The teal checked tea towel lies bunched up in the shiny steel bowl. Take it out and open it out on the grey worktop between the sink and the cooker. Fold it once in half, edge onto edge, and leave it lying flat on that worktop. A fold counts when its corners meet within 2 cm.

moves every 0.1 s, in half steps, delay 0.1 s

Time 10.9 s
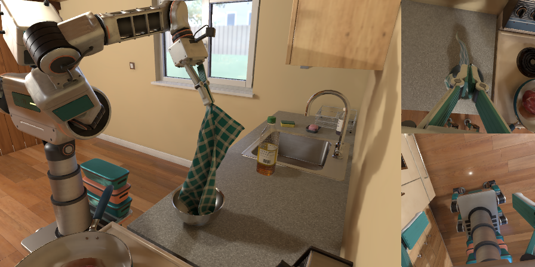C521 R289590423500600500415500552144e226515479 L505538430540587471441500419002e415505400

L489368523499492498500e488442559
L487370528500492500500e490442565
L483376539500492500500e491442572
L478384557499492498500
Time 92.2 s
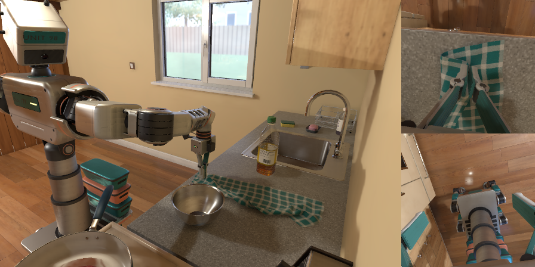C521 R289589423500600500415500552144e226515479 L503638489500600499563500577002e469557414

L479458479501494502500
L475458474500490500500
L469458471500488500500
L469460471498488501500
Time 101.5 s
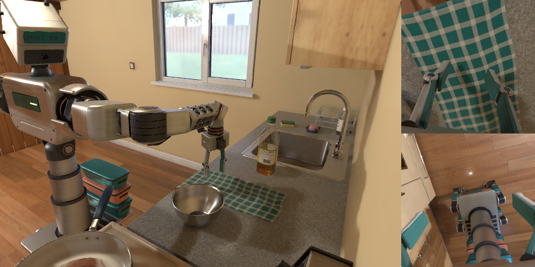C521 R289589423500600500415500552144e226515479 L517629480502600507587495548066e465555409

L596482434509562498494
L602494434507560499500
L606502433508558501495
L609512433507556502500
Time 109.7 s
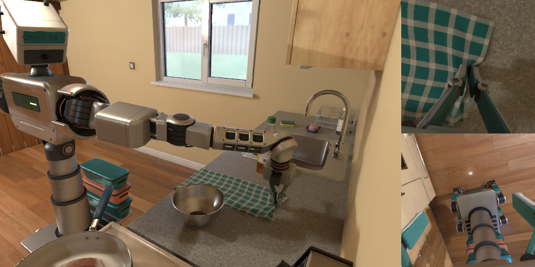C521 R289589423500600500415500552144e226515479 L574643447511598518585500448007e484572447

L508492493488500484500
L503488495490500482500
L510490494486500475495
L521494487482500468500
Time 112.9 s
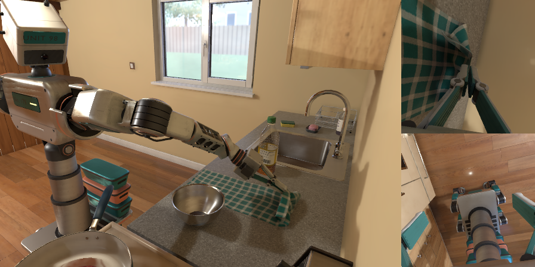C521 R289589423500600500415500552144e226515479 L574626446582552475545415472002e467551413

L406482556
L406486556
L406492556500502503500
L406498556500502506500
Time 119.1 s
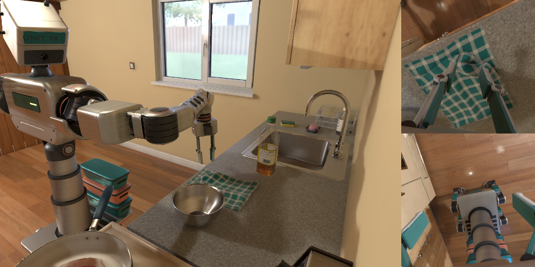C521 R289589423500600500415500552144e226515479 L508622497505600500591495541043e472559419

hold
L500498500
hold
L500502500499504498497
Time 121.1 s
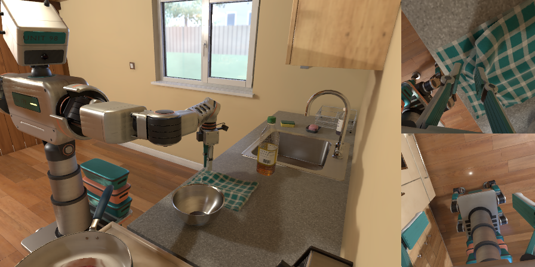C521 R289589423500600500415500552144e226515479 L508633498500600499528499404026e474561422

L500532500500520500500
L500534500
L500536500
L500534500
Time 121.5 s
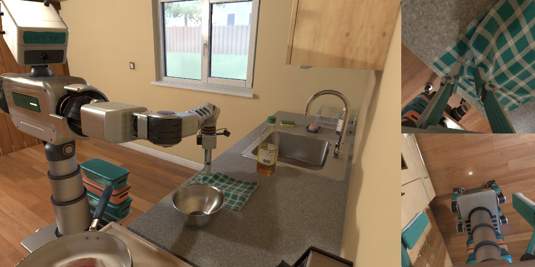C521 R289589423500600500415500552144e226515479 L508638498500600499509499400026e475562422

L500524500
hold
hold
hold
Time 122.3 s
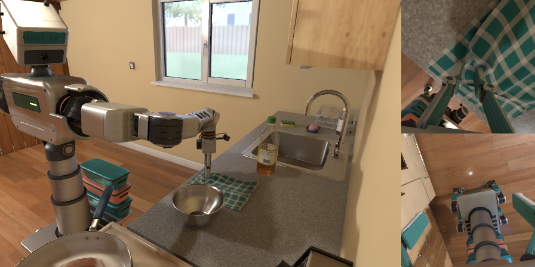C521 R289589423500600500415500552144e226515479 L508643498500600499509499400019e475563423

L500502500500500500490
L500502500500500500490
L500502500500498500495
L500502500500500500495
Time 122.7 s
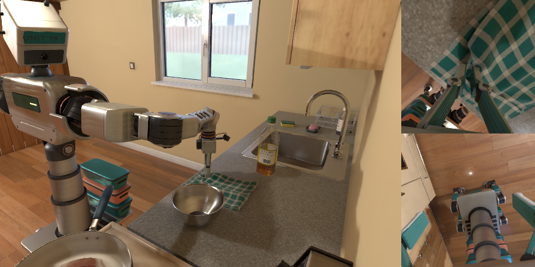C521 R289589423500600500415500552144e226515479 L508643498500600499509499400009e475563423

L500502500500500500495
hold
hold
hold
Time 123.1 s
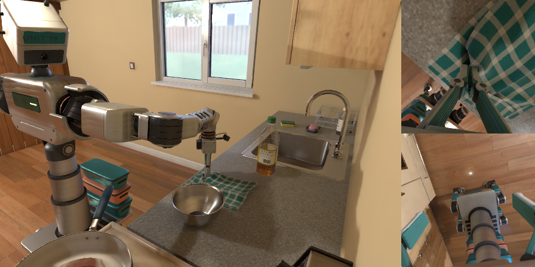C521 R289589423500600500415500552144e226515479 L508643498500600499509499400002e475563423

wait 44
L498486504501486502500
L497474505503472500500
L495466510503462500500
L492468512503458500500
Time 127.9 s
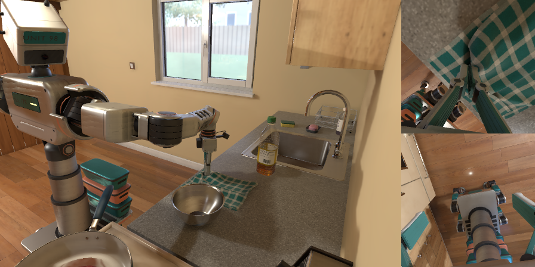C521 R289589423500600500415500552144e226515479 L508640499500600499519499402002e475562422

L492476512500458500500
L492484512500456500500
L492492512500456500500
L491496514500456500500
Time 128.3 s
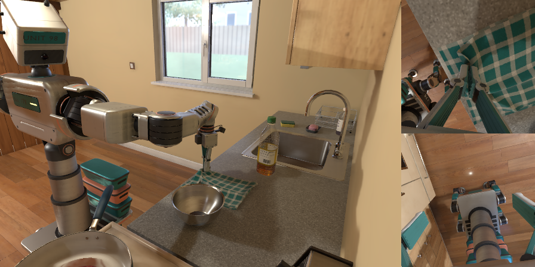C521 R289589423500600500415500552144e226515479 L507636501500600500544500410002e475562423

L492498515500456500500
L492498515500456500500
L492498515500456500500
L492498515500456500500
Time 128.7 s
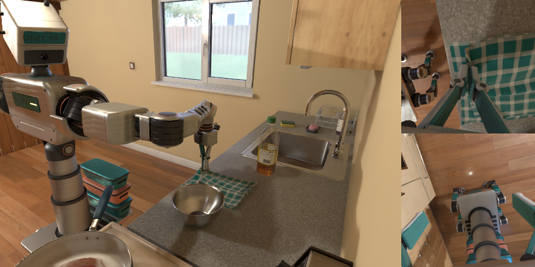C521 R289589423500600500415500552144e226515479 L505636503500600500566500425002e476563424

L492500515500456500500
L492500515500460500500
L495500510500472500500
hold
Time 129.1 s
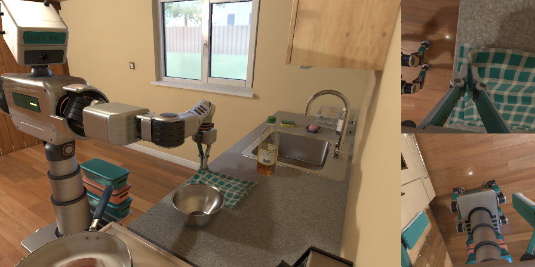C521 R289589423500600500415500552144e226515479 L504635506500600500583500445002e476565426

L498500501
hold
hold
L496506501491500487500
L493512504482500473500
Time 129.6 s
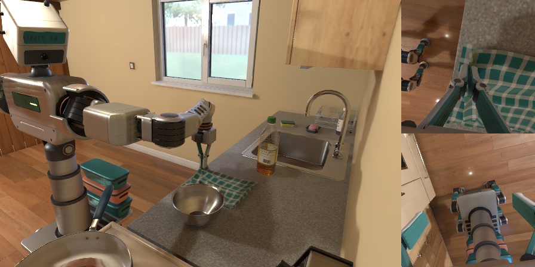C521 R289589423500600500415500552144e226515479 L503635506500600500585500448002e477565426

L490516506477500464500
L491516508476500460500
L491516508476500460500
L491516508474500459500
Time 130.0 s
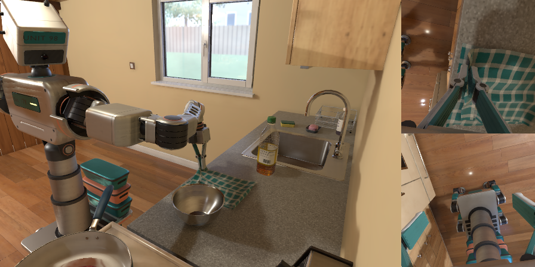C521 R289589423500600500415500552144e226515479 L502638507518598488583479449002e479569431

L491514508476500460500e515552559
L491512508478500463512
L489508509486500475500
L487504509
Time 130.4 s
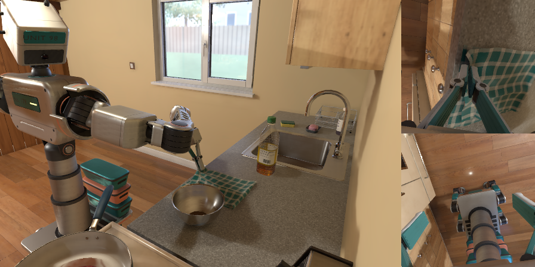C521 R289589423500600500415500552144e226515479 L500640508540588475575453454004e481577440

L481502512
L475504514
L472506517
L472504517500500503504
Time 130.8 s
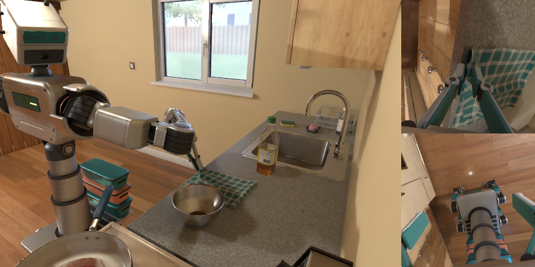C521 R289589423500600500415500552144e226515479 L497641510545585473572447455014e482580445

L474482512506500510500
L476458503513498521509
L483440480516498531500
L487436455519496537503
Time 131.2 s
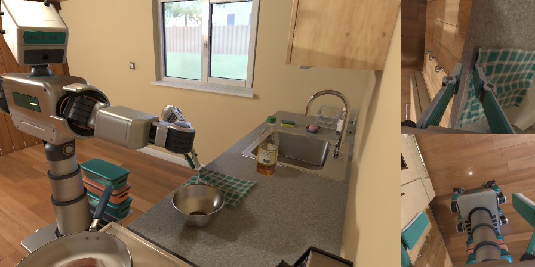C521 R289589423500600500415500552144e226515479 L492639512541588475575452454023e482579446

L498448422519492537500
L505462394518486535500
L511470376518484532500
L511474370516482531505
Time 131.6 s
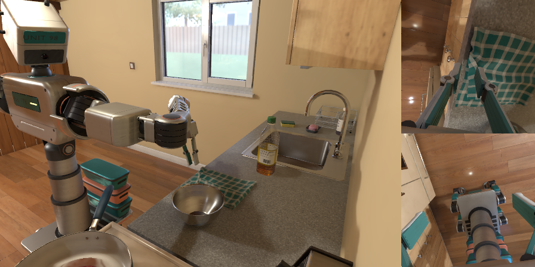C521 R289589423500600500415500552144e226515479 L491630501522597486585474454026e476564425

L513474369516484531500
L514476376515484529500
L508484413513490521500
L504492456
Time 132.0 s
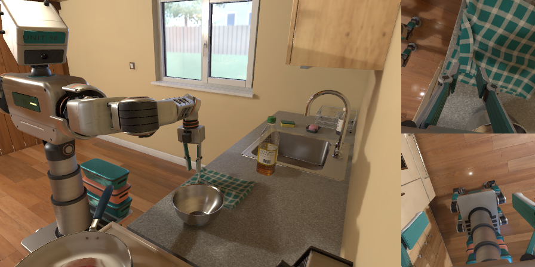C521 R289589423500600500415500552144e226515479 L494625478505600497592495461031e458546403

hold
hold
hold
L494536505497504497495
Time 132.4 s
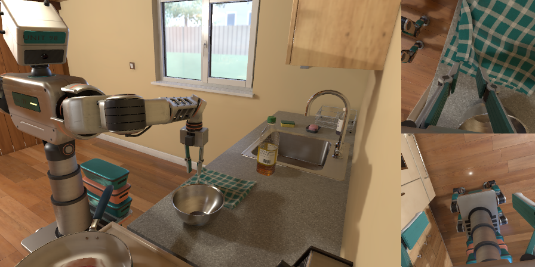C521 R289589423500600500415500552144e226515479 L494624473500600501593500463031e454545399

L491566511496508495494
L491576514497508497500
L495562510
L495546504500504497500
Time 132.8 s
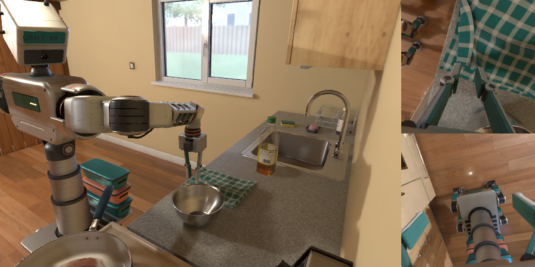C521 R289589423500600500415500552144e226515479 L493633474501600499592498460025e456546401

L496536501
L498532501
L500528500
L502520499
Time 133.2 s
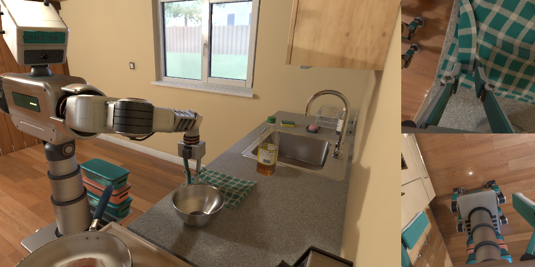C521 R289589423500600500415500552144e226515479 L492640475503600499591497458025e458548402

hold
L500502500
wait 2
L498502501500500500495
L497500503500500500490
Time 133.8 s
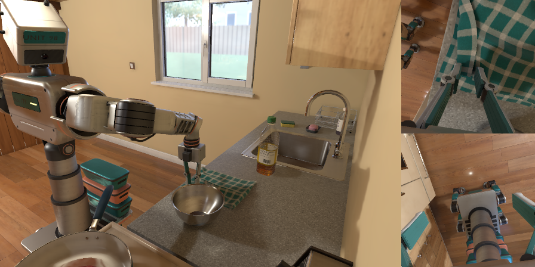C521 R289589423500600500415500552144e226515479 L492642475503600499591497458026e458549403

L494502502500500500490
L494500502500500500490
L496500501
L496500501
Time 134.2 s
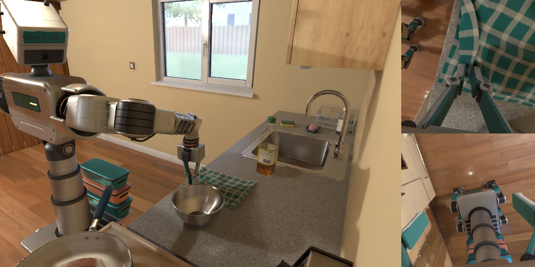C521 R289589423500600500415500552144e226515479 L492642475503600499591497458011e458549403

hold
L498500501500500500494
L500500500500500500494
L500500500500500500495
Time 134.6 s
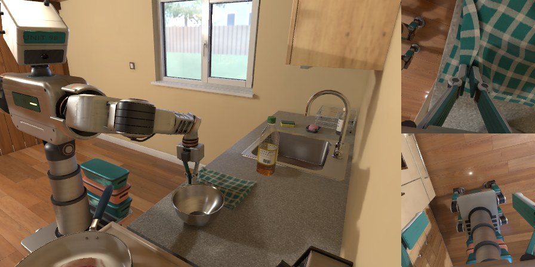C521 R289589423500600500415500552144e226515479 L491642475503600499591497458002e458549403

hold
hold
hold
hold
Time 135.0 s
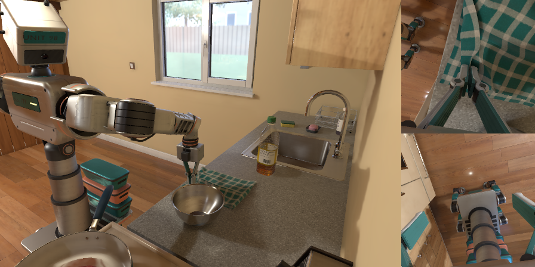C521 R289589423500600500415500552144e226515479 L491642475503600499591497458001e458549403

hold
L497488500501500502500
L493476498501502504500
L488468495501504504500
L481470493501508504500
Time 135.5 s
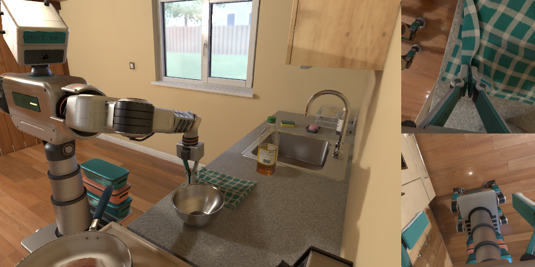C521 R289589423500600500415500552144e226515479 L490640475501600499591498458001e458548402

L471480491503510503500
L464488489501512502500
L460494487500514500500
L461496489498514501500
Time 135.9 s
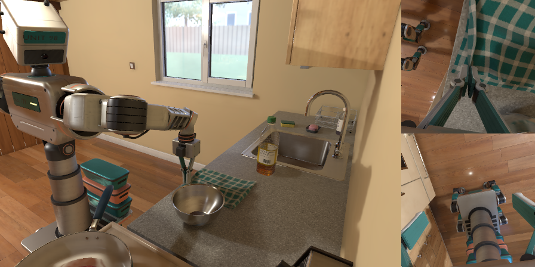C521 R289589423500600500415500552144e226515479 L485636473500600500588500452001e454545399

L474498491
hold
L496500498
hold
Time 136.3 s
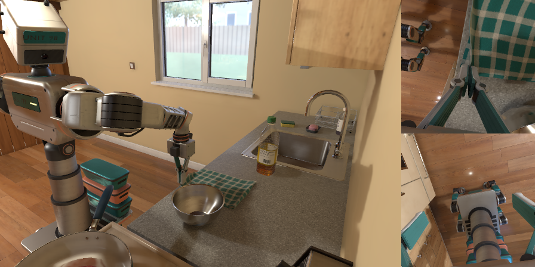C521 R289589423500600500415500552144e226515479 L481636472500600500585500448001e452543398

hold
L497506503491500489500
L497512505480502477500
L495518510472502468500
L496518511471502467510
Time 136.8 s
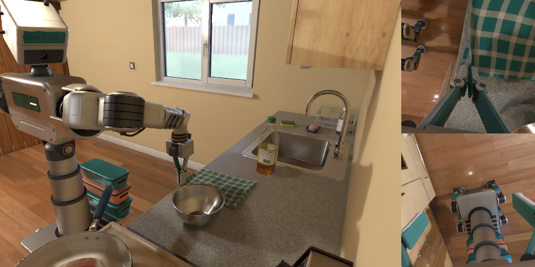C521 R289589423500600500415500552144e226515479 L481637472505600495585493448001e454543400

L498516510474500470507
L497512508479500476513
L492506509487500485500
L485502510
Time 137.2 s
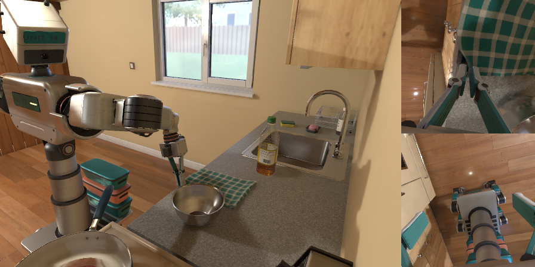C521 R289589423500600500415500552144e226515479 L480640474523595479581470450007e464548408

L479502513499500498500
L475504514501500504500
L473504518505500509500
L475498520508500515507
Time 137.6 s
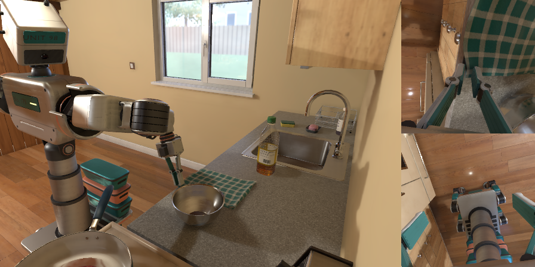C521 R289589423500600500415500552144e226515479 L477640476525594477581467451015e467551412

L483470523514500522500
L495440528518502529518
L516422545519502528500
L533424564517500522525
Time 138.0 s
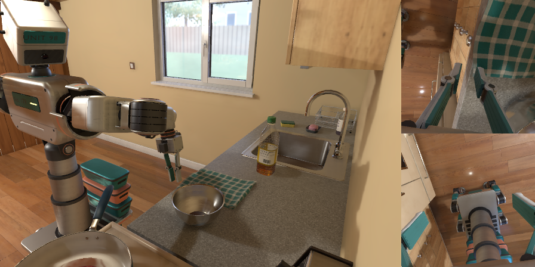C521 R289589423500600500415500552144e226515479 L474636480514598483584480449035e465549410

L549432582515498514500
L558436593512498508527
L560440596510500505500
L560440596510500505527
